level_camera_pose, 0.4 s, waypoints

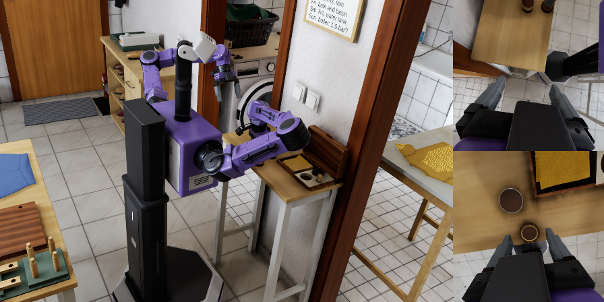R 217 954 1546, 15 98 9, 48 0 -88, 70. L 78 858 1867, 24 86 -44, -87 0 -49, 94. Base. Camera 1011, 4 53 85, 100 -8 0
R554738636515598509548500412070 L519714717524586456413500451094 B500500500

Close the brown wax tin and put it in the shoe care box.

R553749636515599508547500412070
